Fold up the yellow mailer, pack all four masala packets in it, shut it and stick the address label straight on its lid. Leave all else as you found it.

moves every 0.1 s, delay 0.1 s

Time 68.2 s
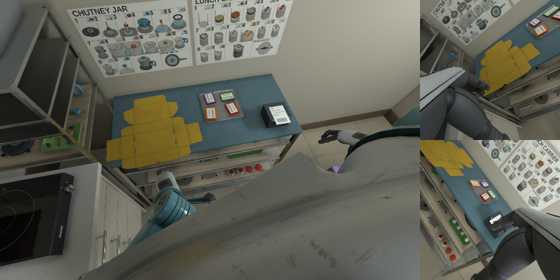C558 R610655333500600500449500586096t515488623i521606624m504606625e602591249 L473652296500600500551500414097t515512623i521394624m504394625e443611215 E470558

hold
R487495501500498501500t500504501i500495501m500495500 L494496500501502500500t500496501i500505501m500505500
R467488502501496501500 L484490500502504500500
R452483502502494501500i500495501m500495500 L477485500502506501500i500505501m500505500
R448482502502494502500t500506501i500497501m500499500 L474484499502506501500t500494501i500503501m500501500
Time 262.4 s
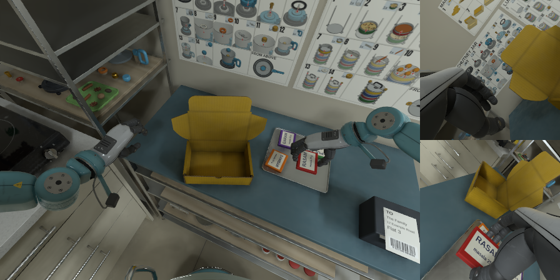C552 R575633335501600501407501536055t515511624i521581625m504581625e622573264 L451610338518575564461565435025t515473624i521433626m504434625e375553267 E500552

R448492503500511501500
R448493502500511500500
R448495503500509500500
R448499505500508501500
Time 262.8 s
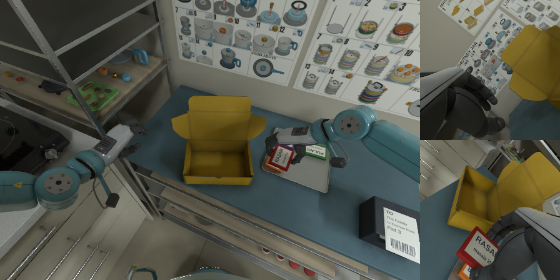C552 R553629336501600500413501550055t515511624i521581625m504581625e617576268 L451610338517575564461565435025t515473624i521433626m504434625e375553267 E500552

R448502507500507501500
R449503508500506500500
R449503508500506500500
R449504508500506500500
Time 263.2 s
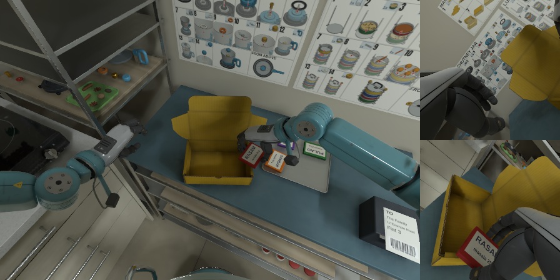C552 R531630339501600500419501558055t515511624i521581625m504581625e605583276 L451610337517575564461565435025t515473624i521433626m504434625e375553267 E500552

R460503506501505500500
R481501503
hold
R501500500
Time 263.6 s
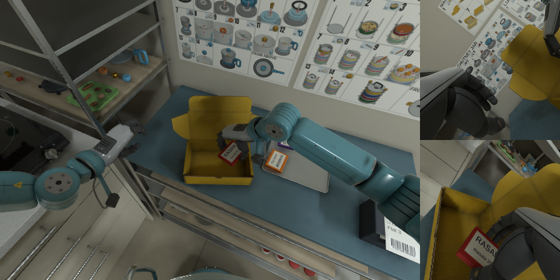C552 R518631341501600500422501563055t515511624i521581625m504581625e593587282 L451610337518575564461565435025t515473624i521433626m504434625e375553267 E500552

hold
R500511500
R500529499500499500500
R501539497
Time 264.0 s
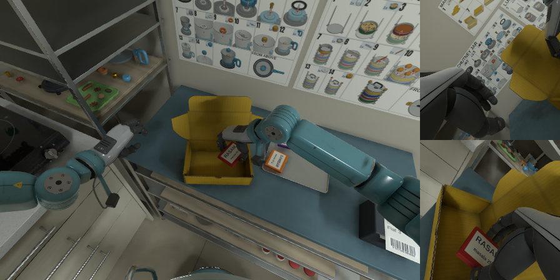C552 R518634341501600500422500563055t515511624i521581625m504581625e593588281 L451610337518575564461565435025t515473624i521433626m504434625e375553267 E500552

R501537497
R501529499
R500522500
R500514500
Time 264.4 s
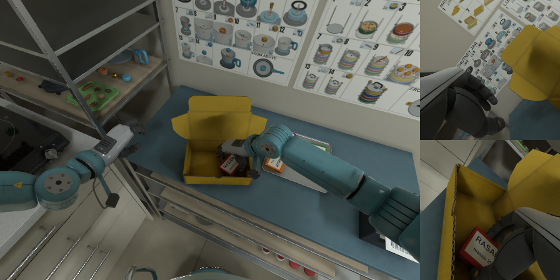C552 R519649341501600500422500562055t515511624i521581625m504581625e590592278 L451610337518575564461565435025t515473624i521433626m504434625e375553267 E500552

R500506500
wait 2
Rt500506500i500497500m500498500
Rt500501500i499500500m500499500
Rt500499500i500501500m500501500
Rt500498500i500502500m500502500
Rt500498500i500502500m500503500
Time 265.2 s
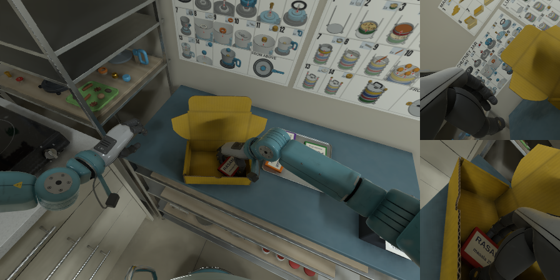C552 R518651341501600500422500562058t515509624i521582625m504582625e589593277 L451610337518575564461565435025t515473624i521433626m504434625e375553267 E500552

Rt500498500i500503500m500503500
Rt500496500i500505500m500505500
Rt500497500
hold
hold
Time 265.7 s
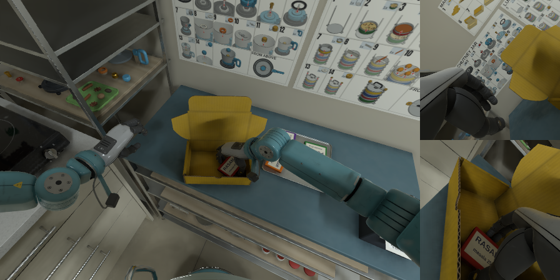C552 R518651341501600500422500562067t515506624i521587625m504587625e589593277 L451610337518575564461565435025t515473624i521433626m504434625e375553267 E500552

R500492500
R500476500
R500460501
R500449500e512482511
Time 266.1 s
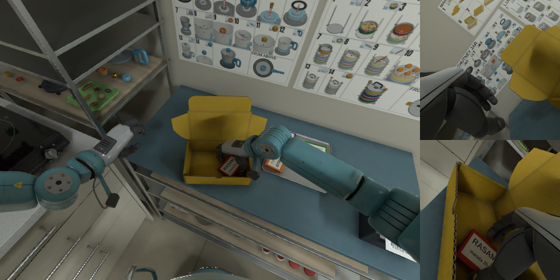C552 R518646341501600501422500562068t515505624i521588625m504588625e590592278 L451610337518575564461565435025t515473624i521433626m504434625e375553267 E500552

R512456498500499500500
R531475495501497499500
R546491493502496499500
R552496492503495499500
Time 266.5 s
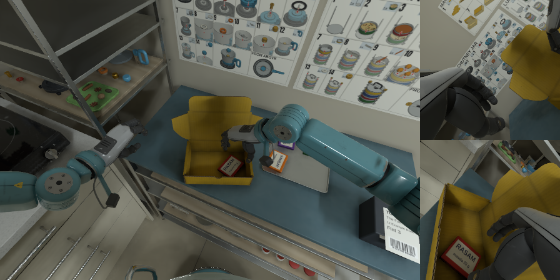C552 R525630340501600502421500561068t515505624i521588625m504588625e599585279 L451610338518575564461565435025t515473624i521433626m504434625e375553267 E500552

R551497493503495498500
R550497496503495498500
R547498505503494498500
R544502519504493497500
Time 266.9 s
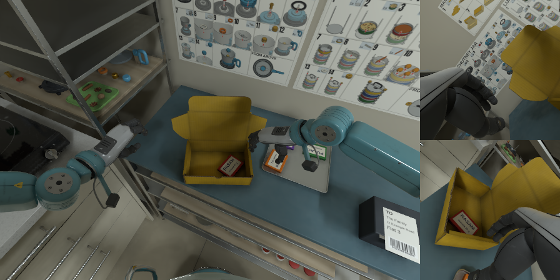C552 R546628337503600507416499555068t515505624i521588625m504588625e614578270 L451610338518575564461565435025t515473624i521433626m504434625e375553267 E500552

R541504529505492496500
R541505533506492496500
R538507535506492497500
R533510537505493497500
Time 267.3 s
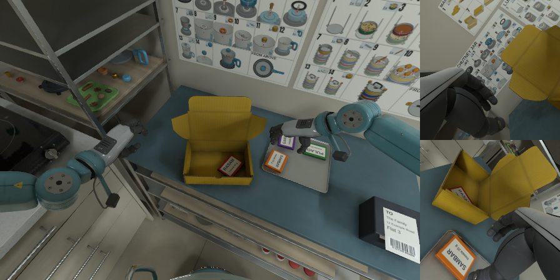C552 R565629348507599515411499545068t515505624i521588625m504588625e617574270 L451610338518575564461565435025t515473624i521433626m504434625e375553267 E500552

R528512541504494497500
R524514544504494497500
R517512534503496498500
R507506516502498498500
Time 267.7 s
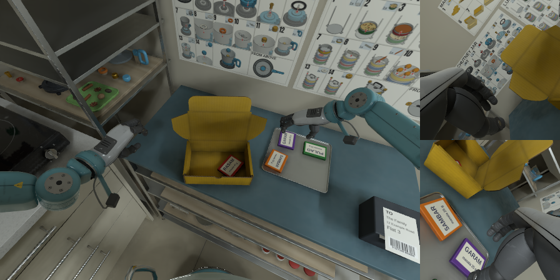C552 R577634366508597521407499536068t515505624i521588625m504588625e607575281 L451610338517575564461565435025t515473624i521433626m504434625e375553267 E500552

R502501504
hold
hold
R493516501
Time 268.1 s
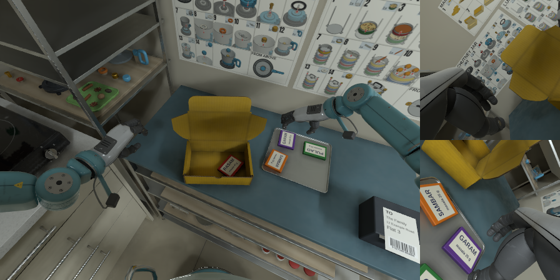C552 R579636370509597523406500534068t515505624i521588625m504588625e603575285 L451610338518575564461565435025t515473624i521433626m504434625e375553267 E500552

R488530502
R490530501
R495523501500501500500
R499519500
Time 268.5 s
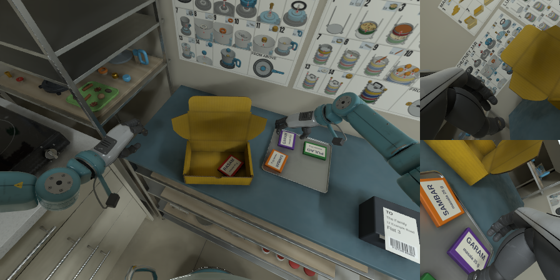C552 R576645370509597523406500534068t515505624i521588625m504588625e598578286 L451610338517575564461565435025t515473624i521433626m504434625e375553267 E500552

R499517500
R499511500
hold
hold
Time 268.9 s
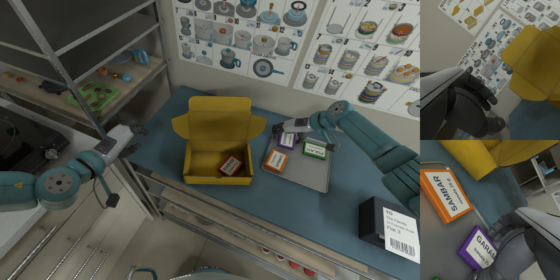C552 R575651371508597523406500535068t515505624i521587625m504588625e593580288 L451610338518575564461565435025t515473624i521433626m504434625e375553267 E500552

hold
Rt500506500i500494500m500495500
hold
Rm500495500
Rt500505500i501494500m500495500
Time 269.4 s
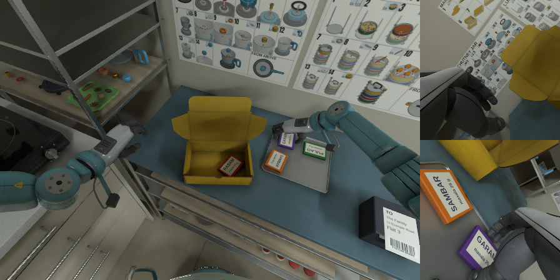C552 R575651371508597523406499535061t515509624i521586625m504585625e593580288 L451610338518575564461565435025t515473624i521433626m504434625e375553267 E500552

Rt500499500m500495500
Rt500499500m500501500
R502503499i500494501m500501500
hold
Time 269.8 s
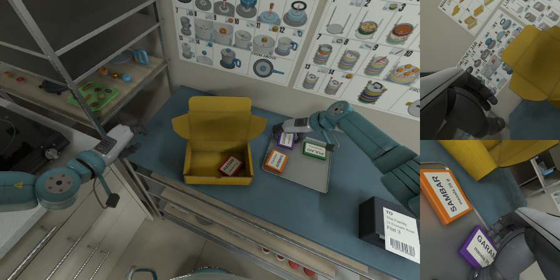C552 R575651371508597523406499535059t515509624i521584625m504583625e593580288 L451610338518575564461565435025t515473624i521433626m504434625e375553267 E500552

hold
hold
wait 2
R504487499t500502500i500500499
R504472497t500506500i500497500m500498500
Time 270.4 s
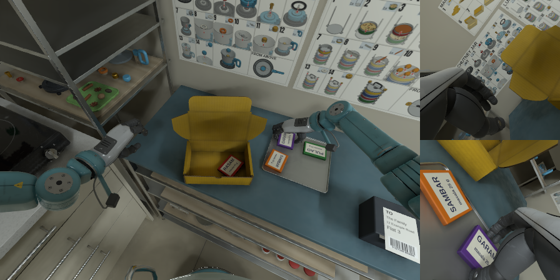C552 R575651371508597523406499535059t515509624i521582626m504583625e593580288 L451610338518575564461565435025t515473624i521433626m504434625e375553267 E500552

R498466486500501499500t500510500i500496500m500497500e536492479
R492471472500503500500t501511500i500494500m500496500
R488475463500504500500i500493499
R485475459500505501500t501510499i500491499m500496499
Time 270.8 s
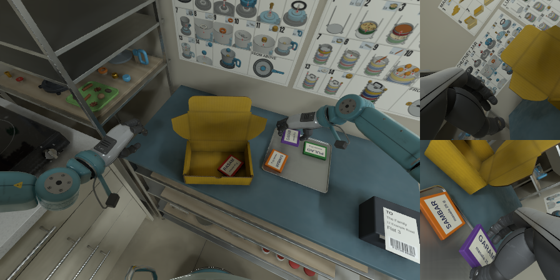C552 R573637363510597523407501538055t515512625i521583626m504581625e607577280 L451610338518575564461565435025t515473624i521433626m504434625e375553267 E500552

R477481460499506501500
R467489463499507501500t500511499
R460494465500508501500
R457495465500509500500
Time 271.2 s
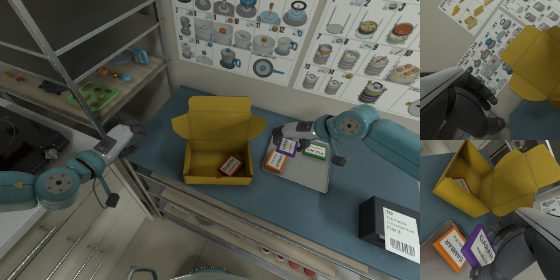C552 R562631346512597522411500546053t515512625i522582625m504579625e618575268 L451610338518575564461565435025t515473624i521433626m504434625e375553267 E500552

R455496474499508500500
R452499487499507501500
R448503499500505501500
R446504505500505500500
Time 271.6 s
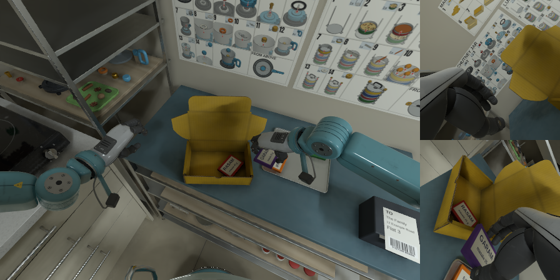C552 R543630337514597520417500556053t515512625i522582625m504579625e613581268 L451610338517575564461565435025t515473624i521433626m504434625e375553267 E500552

R446503508500505500500
R447503509500504500500
R460502507500503500500t502511499i499491499
R481501502
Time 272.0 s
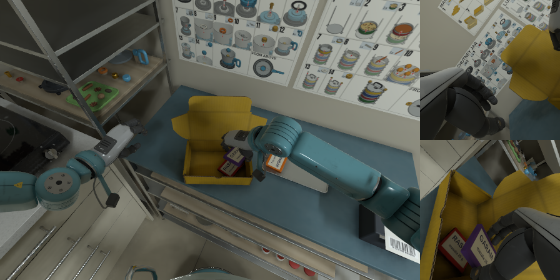C552 R520631340515597519421501561053t515512625i521582625m504579625e595591277 L451610338517575564461565435025t515473624i521433626m504434625e375553267 E500552

hold
hold
R501503500502500500500
R501519500507500495500
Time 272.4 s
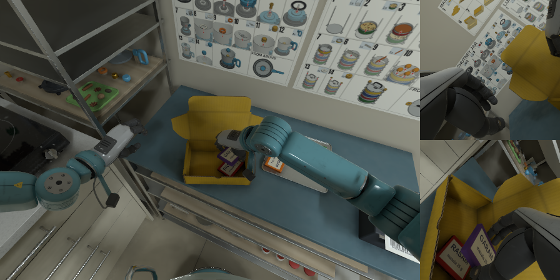C552 R518631341515597519422500562053t515512625i521582625m504579625e590592279 L451610338517575564461565435025t515473624i521433626m504434625e375553267 E500552

R501534499510500491500
R500532498508500494500
R500521499
R501515500
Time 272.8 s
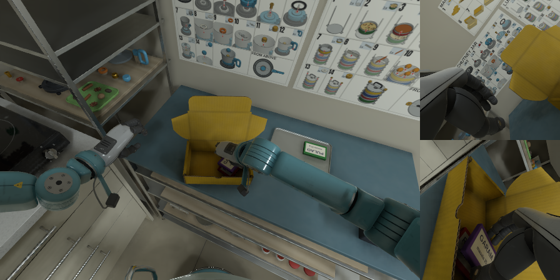C552 R518643341523593529422500562053t515512625i521582625m504579625e588596274 L451610338518575564461565435025t515473624i521433626m504434625e375553267 E500552

R501513500
R500508499
hold
R500501500
